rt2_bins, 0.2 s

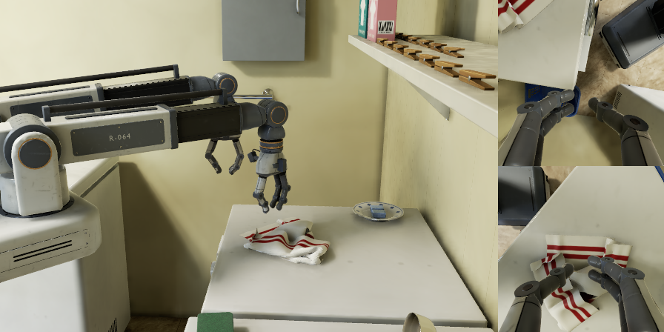R 603 -291 78, 1 0 -100, 100 7 1, 20, tips 0 -19 146, 12 18 147, -12 18 147. L 630 -65 121, -1 0 -100, -79 61 0, 20, tips 0 19 145, 12 -18 146, -12 -18 147. Camera -296 -1256 575, 62 73 -28, 76 -65 -1

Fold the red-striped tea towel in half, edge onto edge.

0 129 99 133 127 129 161 202 128 128 128 128 128 128 128 128 128 115 93 121 128 128 128 214 128 128 128 128 128 128 128 128 128
